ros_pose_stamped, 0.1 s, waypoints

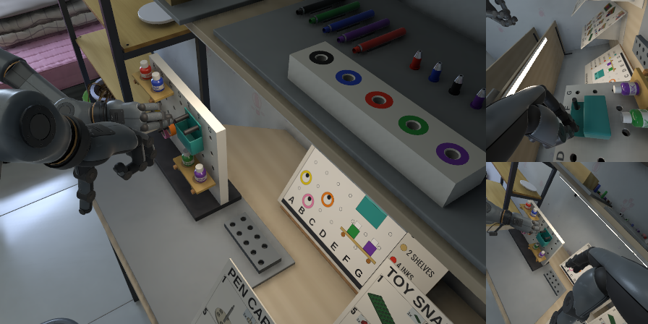R 492 -261 434, 0 0 -100, 87 50 0, 96, tips 17 -13 122, 29 105 124, 6 107 125, -13 40 67. L 659 53 247, 94 10 -31, -25 84 -48, 0, tips 15 -41 123, 24 -49 124, 6 -45 63, -14 -43 57. Camera 476 -727 921, 30 62 -73, 90 -44 0
right_pose: {position: {x: 0.4918, y: -0.2607, z: 0.4340}, orientation: {x: 0.499, y: 0.866, z: 0.000, w: 0.000}}
right_gripper: {position: 0.0960}
right_thumb: {thumb_x: 0.0169, thumb_y: -0.0127, thumb_z: 0.1217}
right_index: {index_x: 0.0289, index_y: 0.1047, index_z: 0.1239}
right_middle: {middle_x: 0.0056, middle_y: 0.1069, middle_z: 0.1248}
right_ring: {ring_x: -0.0131, ring_y: 0.0403, ring_z: 0.0669}
left_pose: {position: {x: 0.6595, y: 0.0528, z: 0.2475}, orientation: {x: -0.253, y: 0.770, z: -0.121, w: 0.573}}
left_gripper: {position: 0.0000}
left_thumb: {thumb_x: 0.0150, thumb_y: -0.0409, thumb_z: 0.1230}
left_index: {index_x: 0.0236, index_y: -0.0485, index_z: 0.1243}
left_middle: {middle_x: 0.0056, middle_y: -0.0451, middle_z: 0.0632}
left_ring: {ring_x: -0.0135, ring_y: -0.0426, ring_z: 0.0565}

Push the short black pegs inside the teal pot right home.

right_pose: {position: {x: 0.4915, y: -0.2599, z: 0.4340}, orientation: {x: 0.499, y: 0.867, z: 0.000, w: 0.000}}
right_gripper: {position: 0.0953}
right_thumb: {thumb_x: 0.0170, thumb_y: -0.0126, thumb_z: 0.1217}
right_index: {index_x: 0.0295, index_y: 0.1069, index_z: 0.1229}
right_middle: {middle_x: 0.0056, middle_y: 0.1065, middle_z: 0.1243}
right_ring: {ring_x: -0.0133, ring_y: 0.0403, ring_z: 0.0670}
left_pose: {position: {x: 0.6553, y: 0.0526, z: 0.2474}, orientation: {x: -0.253, y: 0.770, z: -0.121, w: 0.573}}
left_thumb: {thumb_x: 0.0187, thumb_y: -0.0525, thumb_z: 0.1186}
left_index: {index_x: 0.0228, index_y: -0.0365, index_z: 0.1189}
left_middle: {middle_x: 0.0056, middle_y: -0.0452, middle_z: 0.0631}
left_ring: {ring_x: -0.0133, ring_y: -0.0413, ring_z: 0.0576}
